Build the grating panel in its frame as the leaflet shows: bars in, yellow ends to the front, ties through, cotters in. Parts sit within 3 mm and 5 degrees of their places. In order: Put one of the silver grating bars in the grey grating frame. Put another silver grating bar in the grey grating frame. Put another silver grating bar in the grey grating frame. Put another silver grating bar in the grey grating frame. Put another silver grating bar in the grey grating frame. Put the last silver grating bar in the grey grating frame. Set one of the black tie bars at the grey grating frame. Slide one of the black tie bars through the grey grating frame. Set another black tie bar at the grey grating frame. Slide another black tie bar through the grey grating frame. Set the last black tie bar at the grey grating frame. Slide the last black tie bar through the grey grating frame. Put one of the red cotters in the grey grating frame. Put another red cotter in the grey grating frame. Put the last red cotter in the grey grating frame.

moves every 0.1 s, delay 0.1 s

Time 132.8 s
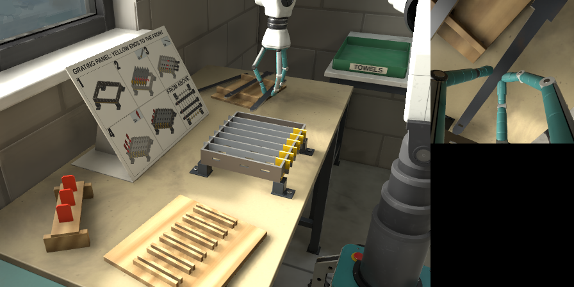C530 R543629547498600494594500465011t500477699i501504698m492504697e613544608

R500500485
R500500489500498500500t500525491m512488494
R500499493
Ri489476490e500497500
hold
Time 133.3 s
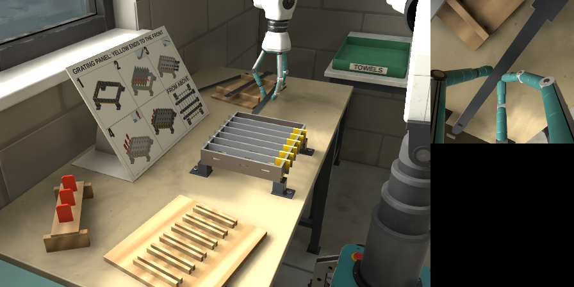C530 R543629542498600493595499469011t500477699i501503698m492503697e610544607

hold
hold
R500498498
R500498497
R499497496501501501500
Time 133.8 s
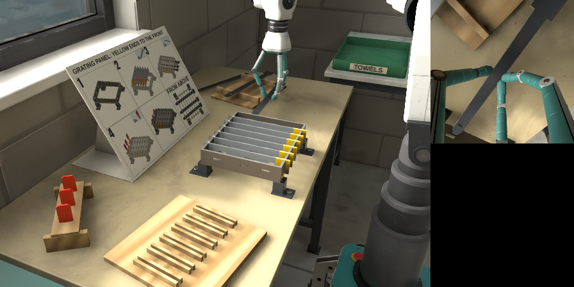C530 R543629542498600493595499469011t500477699i501503698m492503697e609543607

R499497495
R498497493502501500500
R498498492
R498498493501501500500i489477490m511488494
R499498494501501500500
